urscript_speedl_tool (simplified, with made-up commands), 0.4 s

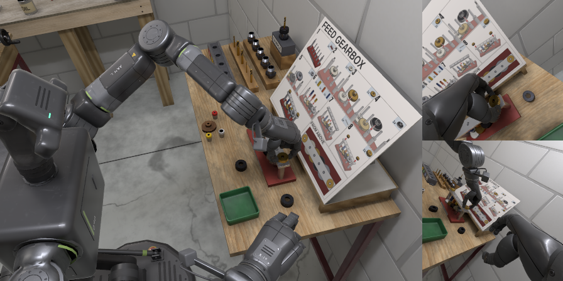R 75 615 272, 32 86 39, 55 -50 67, 51, tips 15 14 124, 23 79 126, 6 79 125, -10 40 66, -21 39 59. L 124 669 523, 0 100 0, -99 0 -14, 12, tips 16 -28 124, 15 -66 125, 6 -45 63, -10 -43 56, -22 -42 51. Base. Camera 782, -8 74 66, 99 10 0

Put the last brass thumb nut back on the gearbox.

right: speedl(in_tool([0.000, 0.000, 0.000, 0.00, 0.00, 0.00]), a=5)
right: rq_move(121)
right: set_thumb([0.000, 0.000, 0.000])
right: set_index([0.000, 0.000, 0.000])
right: set_middle([0.000, 0.000, 0.000])
right: set_ring([0.000, 0.000, 0.000])
right: set_little([0.000, 0.000, 0.000])
left: speedl(in_tool([-0.002, 0.002, -0.001, 0.01, 0.01, 1.33]), a=5)
left: rq_move(255)
left: set_thumb([-0.003, 0.001, 0.001])
left: set_index([0.003, 0.003, -0.002])
left: set_middle([0.000, 0.000, 0.000])
left: set_ring([0.000, 0.000, 0.000])
left: set_little([0.000, 0.000, 0.000])
set_base([0.000, 0.000, 0.000])
